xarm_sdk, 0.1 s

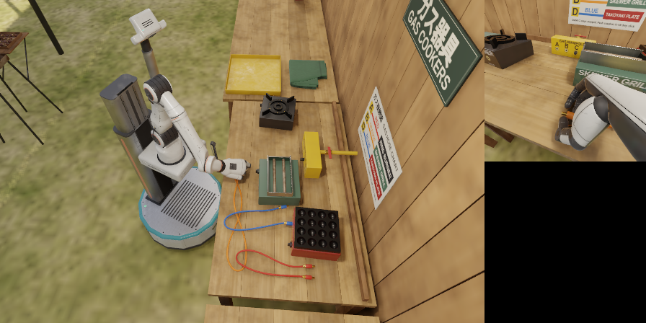R 449 102 826, -22 44 -87, 90 43 -1, 11, tips 24 43 155, 25 90 157, 9 62 105, -14 57 94, -30 56 85. Base. Camera 984 -761 2212, -31 52 -80, 88 48 -2
arm.set_servo_cartesian([448.8, 102.5, 825.8, -179.4, -29.5, 114.9])
arm.set_gripper_position(70)
arm.move_thumb(24.4, 43.4, 154.5)
arm.move_index(25.0, 90.0, 156.5)
arm.move_middle(9.0, 62.0, 105.4)
arm.move_ring(-14.3, 56.9, 94.0)
arm.move_little(-30.0, 55.8, 85.2)
base.move(0.0, 0.0, 0.0)

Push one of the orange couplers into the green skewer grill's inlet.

arm.set_servo_cartesian([455.1, 90.7, 829.3, -179.9, -29.7, 116.1])
arm.set_gripper_position(69)
arm.move_thumb(23.8, 43.8, 154.4)
arm.move_index(24.6, 89.2, 156.3)
arm.move_middle(8.9, 61.4, 105.7)
arm.move_ring(-14.7, 57.1, 93.7)
arm.move_little(-29.6, 56.0, 85.3)
